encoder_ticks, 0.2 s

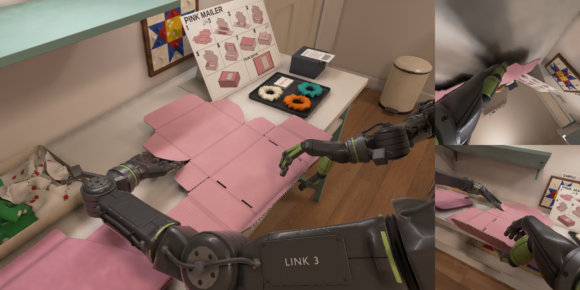R joints 23 38 -71 139 -17 -65 85, 340 7 53, 28 51 -81, 92 11 38, 39, tips 14 20 124, 21 74 126, 4 74 125, -13 74 122, -28 77 110. L joints 54 26 -37 37 126 -76 86, 643 156 119, 23 -86 46, -10 45 89, 30, tips 56 -104 74, 27 -144 97, 4 -153 102, -18 -145 97, -40 -121 88. Torso joints 341. Base. Camera 135 528 596, 50 -58 -64, -76 -65 0
2306,2477,1243,3629,1856,1305,3013,39,14,20,124,21,74,126,4,74,125,-13,74,122,-28,77,110,2659,2339,1626,2465,3481,1185,3021,30,56,-104,74,27,-144,97,4,-153,102,-18,-145,97,-40,-121,88,341,0,0,2048

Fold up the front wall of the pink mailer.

2350,2380,1239,3629,1912,1128,2945,59,15,8,124,21,86,126,4,86,125,-13,86,122,-28,88,110,2660,2339,1626,2464,3481,1184,3022,29,56,-104,74,27,-144,97,4,-154,102,-18,-144,98,-40,-123,85,341,0,0,2048
